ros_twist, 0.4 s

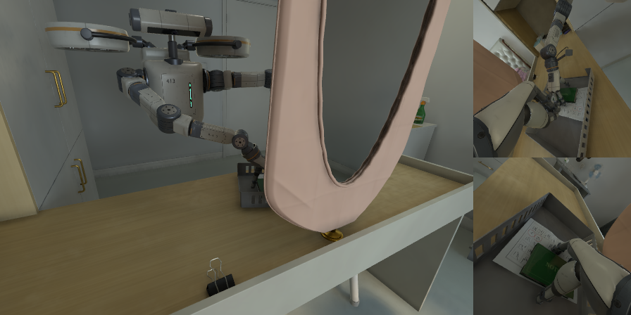R 450 237 22, 2 3 -100, 41 91 3, 95, tips 15 -8 124, 24 102 126, 7 102 125, -10 41 66, -21 39 60. L 405 399 193, 4 -14 -99, -27 95 -15, 0, tips 14 -42 124, 24 -49 125, 6 -50 125, -10 -41 62, -22 -40 55. Camera 1089 -229 438, -83 43 -36, 45 89 2

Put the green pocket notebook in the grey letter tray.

right_twist: {linear: {x: 0.000, y: 0.000, z: 0.010}, angular: {x: 0.00, y: 0.00, z: 0.00}}
right_gripper: {position: 0.095}
right_thumb: {thumb_x: 0.000, thumb_y: 0.000, thumb_z: 0.000}
right_index: {index_x: 0.000, index_y: 0.000, index_z: 0.000}
right_middle: {middle_x: 0.000, middle_y: 0.000, middle_z: 0.000}
right_ring: {ring_x: 0.000, ring_y: 0.000, ring_z: 0.000}
right_little: {little_x: 0.000, little_y: 0.000, little_z: 0.000}
left_twist: {linear: {x: 0.000, y: 0.000, z: 0.000}, angular: {x: 0.00, y: 0.00, z: 0.00}}
left_gripper: {position: 0.000}
left_thumb: {thumb_x: 0.000, thumb_y: -0.002, thumb_z: -0.003}
left_index: {index_x: 0.000, index_y: 0.000, index_z: 0.000}
left_middle: {middle_x: -0.001, middle_y: 0.003, middle_z: -0.002}
left_ring: {ring_x: 0.000, ring_y: 0.000, ring_z: -0.002}
left_little: {little_x: 0.000, little_y: 0.000, little_z: 0.000}
